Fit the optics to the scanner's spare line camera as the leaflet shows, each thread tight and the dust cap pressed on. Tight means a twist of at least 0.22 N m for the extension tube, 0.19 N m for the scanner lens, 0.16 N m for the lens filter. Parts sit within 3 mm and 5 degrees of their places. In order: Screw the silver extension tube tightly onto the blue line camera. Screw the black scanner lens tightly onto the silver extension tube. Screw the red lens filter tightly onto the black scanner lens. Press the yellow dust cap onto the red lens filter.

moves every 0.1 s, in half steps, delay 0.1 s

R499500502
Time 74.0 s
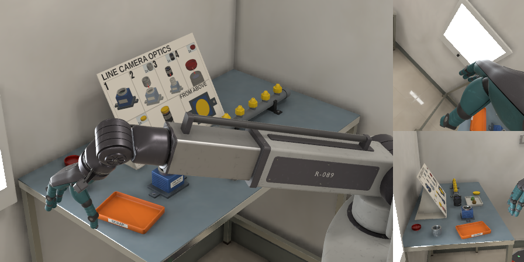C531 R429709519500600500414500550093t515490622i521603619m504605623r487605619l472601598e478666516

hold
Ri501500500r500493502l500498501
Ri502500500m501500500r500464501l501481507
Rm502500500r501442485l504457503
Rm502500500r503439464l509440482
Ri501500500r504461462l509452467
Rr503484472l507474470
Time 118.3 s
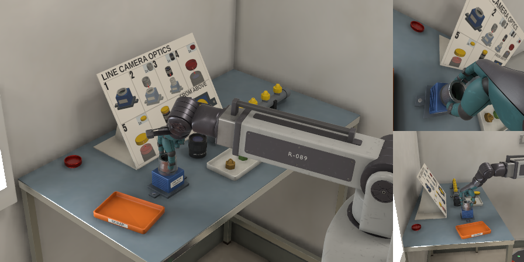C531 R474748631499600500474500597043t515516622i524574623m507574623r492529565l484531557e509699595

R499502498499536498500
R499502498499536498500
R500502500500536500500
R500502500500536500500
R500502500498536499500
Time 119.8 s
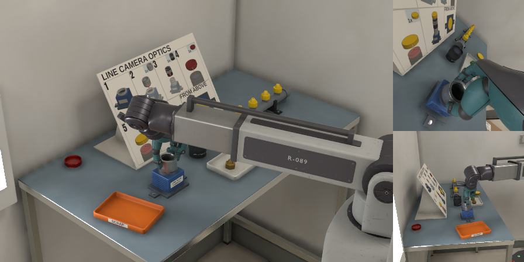C531 R475748631499600501569500572043t515516622i524574623m507574623r492529565l484531557e482699599

R498502501498518499500
R498502501498512501500
hold
R498500501499500498500
hold
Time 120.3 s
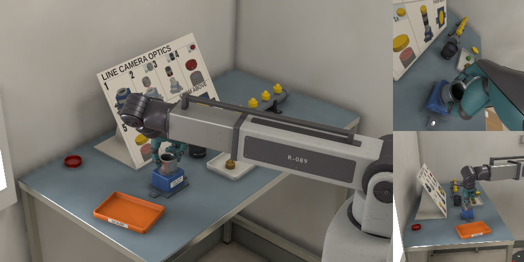C531 R475748631499600500577500564043t516516622i524574623m506574623r492529565l484531557e479699601

R498502501
Rt501509499i500494500m500494499r500500499l500500501
Rt500499500i501500500m501500500r500500499l500500499
Ri500501500m500501500r499500500l501500500
Rr499500500l501500500
Rt500499500i499500500m499500500r501500500l500500501
Ri500501500m500501500r501500500
Rt500495500i500505500m500505500
Rt500493500i500511500m500511500r499500503l500500506
Rt500495500m500509500r499502506l500500505
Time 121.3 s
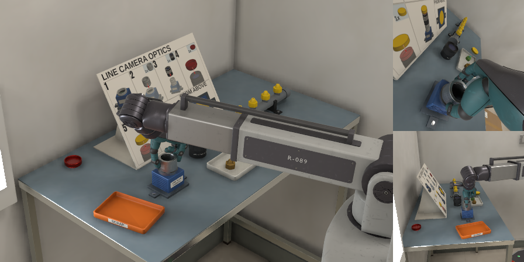C531 R475748631500600500577500564050t516513622i524578623m506578623r493529566l483531557e479699601

Rt499499500i500505500r499502507l499501509
R501500502500496500500r499502505l500500505
R501500502500490500500l500500506
R498500501500486500500r500501503l500500505
R499500502500482500500r500501503
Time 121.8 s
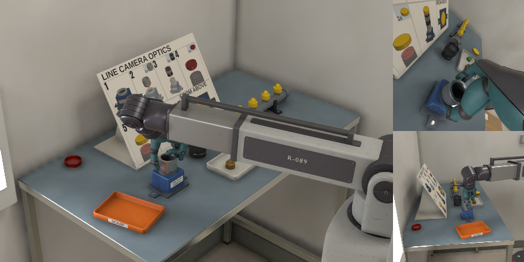C531 R475748631500600500574500567063t515509622i524587623m506586623r491531574l482531566e480699600

R501500502500474500500
R502500501500468500500r500500501l500501502
R501498502500464500500
R499498502501462502500
R499500502501462502500l500501501
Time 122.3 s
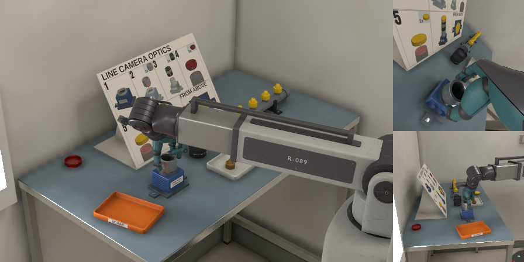C531 R474748631501600500554500584063t515509622i524586623m506586623r491532578l482531570e486699597

R501500502500464500500
R501500502500464500500
R501500502500462500500
R501500502500462500500
R499500502499464502500
